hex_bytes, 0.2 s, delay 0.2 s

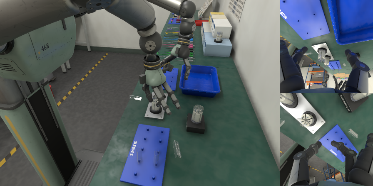R 45 437 558, 6 100 -6, 63 -9 -77, 25, tips 0 -23 145, 23 103 129, 0 20 147, -23 101 131. L 171 462 819, -22 93 -30, 80 0 -60, 105, tips 0 62 145, 23 -102 129, 0 -61 147, -23 -102 129. Base. Camera 568, -2 58 81, 100 3 0

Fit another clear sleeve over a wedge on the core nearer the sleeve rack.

800800800800800800CD88008008008008008008008008008008008008267F77E680080080028C8008008008008008008008008008008008008007C87FF
